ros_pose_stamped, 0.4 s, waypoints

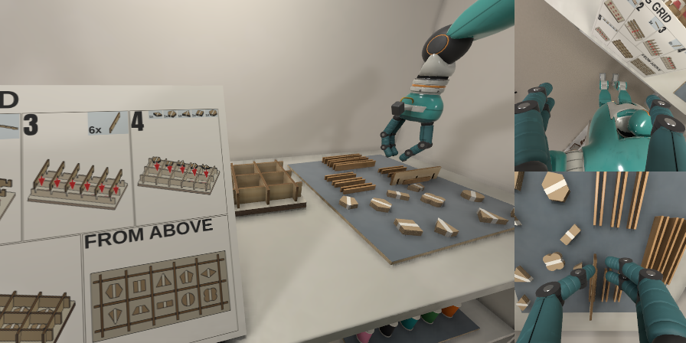R 221 -654 104, 7 -3 -100, 92 -38 8, 13, tips 0 -16 145, 12 15 147, -12 14 146. L 338 154 454, 0 0 -100, 0 -100 0, 126, tips 0 75 145, 12 -74 147, -12 -74 147. Base. Head -46 25. Camera 171 -66 264, 63 -65 -42, -72 -70 0
right_pose: {position: {x: 0.2210, y: -0.6538, z: 0.1044}, orientation: {x: 0.831, y: 0.555, z: 0.022, w: 0.032}}
right_gripper: {position: 0.0132}
right_thumb: {thumb_x: 0.0000, thumb_y: -0.0157, thumb_z: 0.1455}
right_index: {index_x: 0.0115, index_y: 0.0147, index_z: 0.1468}
right_middle: {middle_x: -0.0115, middle_y: 0.0145, middle_z: 0.1462}
left_pose: {position: {x: 0.3382, y: 0.1539, z: 0.4544}, orientation: {x: -1.000, y: 0.000, z: 0.000, w: 0.000}}
left_gripper: {position: 0.1261}
left_thumb: {thumb_x: 0.0000, thumb_y: 0.0751, thumb_z: 0.1454}
left_index: {index_x: 0.0115, index_y: -0.0741, index_z: 0.1465}
left_middle: {middle_x: -0.0115, middle_y: -0.0741, middle_z: 0.1465}
base: {forward: 0.0000, left: 0.0000, turn_left: 0.000}
head: {pan: -0.798, tilt: 0.438}

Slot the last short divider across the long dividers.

right_pose: {position: {x: 0.1882, y: -0.7005, z: 0.0884}, orientation: {x: 0.867, y: 0.497, z: 0.017, w: 0.034}}
right_gripper: {position: 0.0117}
right_thumb: {thumb_x: 0.0000, thumb_y: -0.0147, thumb_z: 0.1455}
right_index: {index_x: 0.0115, index_y: 0.0141, index_z: 0.1468}
right_middle: {middle_x: -0.0115, middle_y: 0.0144, middle_z: 0.1462}
left_pose: {position: {x: 0.3383, y: 0.1540, z: 0.4542}, orientation: {x: -1.000, y: 0.000, z: 0.000, w: 0.001}}
head: {pan: -0.797, tilt: 0.437}
